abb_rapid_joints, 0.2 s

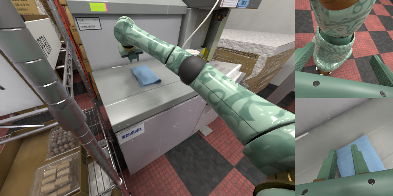R joints 116 21 -67 56 74 -109 -100, 826 -281 926, 57 -37 -73, -38 -91 17, 29. L joints 71 145 -75 136 -71 122 -172, 153 354 874, -38 -75 -53, -91 40 9, 110. Torso joints 88. Camera 270 -43 1124, 67 -39 -63, -51 -86 0
T_ROB_R: MoveAbsJ [115.6,21.2,-67.3,56.3,74.4,-109.1,-100.0], vmax, fine, tool0;
T_ROB_R: g_MoveTo 28.7;
T_ROB_L: MoveAbsJ [70.8,145.4,-75.1,136.1,-70.9,121.6,-172.2], vmax, fine, tool0;
T_ROB_L: g_MoveTo 110.0;
Set_torso [88.4];

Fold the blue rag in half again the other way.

T_ROB_R: MoveAbsJ [117.6,22.5,-67.7,60.3,84.3,-121.7,-80.6], vmax, fine, tool0;
